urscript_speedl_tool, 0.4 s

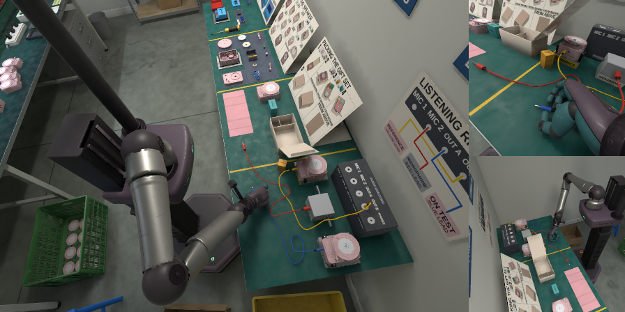R -22 992 375, -19 88 43, 92 0 40, 10, tips 18 29 107, 18 65 108, 6 43 74, -10 41 66, -21 39 60. Base. Camera 997, -10 87 49, 99 11 0

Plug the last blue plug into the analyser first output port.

speedl(in_tool([-0.008, 0.001, 0.014, 0.00, 0.00, 0.00]), a=5)
rq_move(228)
set_thumb([-0.003, 0.001, -0.001])
set_index([0.000, 0.000, 0.000])
set_middle([0.000, 0.000, 0.000])
set_ring([0.000, 0.000, 0.000])
set_little([0.000, 0.000, 0.000])
set_base([0.000, 0.000, 0.000])
